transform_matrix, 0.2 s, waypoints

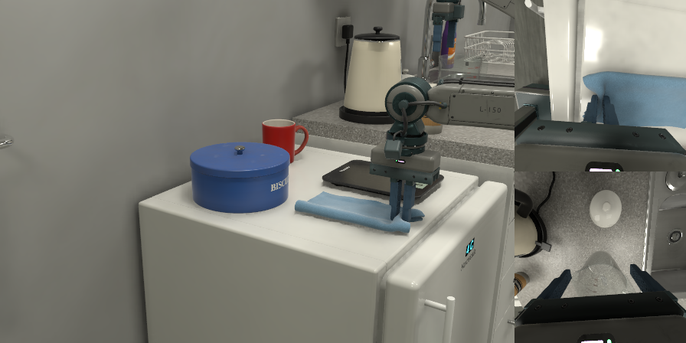R 723 -240 235, 0 0 -100, 0 -100 0, 110. L 519 543 19, 0 0 -100, 100 4 0, 10. Camera 160 1497 425, 55 -78 -31, -82 -58 -1
right matrix: 1.000 0.000 -0.001 0.723 0.000 -1.000 -0.001 -0.240 -0.001 0.001 -1.000 0.235; gripper: 0.110
left matrix: -0.038 0.999 0.002 0.519 0.999 0.038 -0.004 0.543 -0.004 0.002 -1.000 0.019; gripper: 0.010

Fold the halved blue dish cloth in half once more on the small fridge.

right matrix: 1.000 -0.001 -0.001 0.724 -0.001 -1.000 -0.001 -0.239 -0.001 0.001 -1.000 0.235
left matrix: -0.038 0.999 0.001 0.525 0.999 0.038 -0.004 0.545 -0.004 0.001 -1.000 0.032; gripper: 0.008
